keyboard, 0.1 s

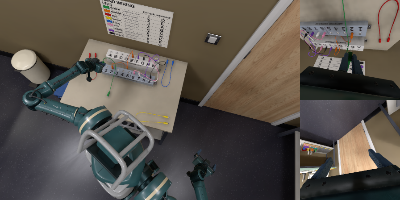R 387 1245 91, 52 71 48, -68 0 73, 110. L -280 1141 686, 36 74 57, -85 1 53, 12. Base. Camera 1344, 3 93 35, 100 -3 0

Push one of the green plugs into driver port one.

L> a1 f9 w13 i1 x12
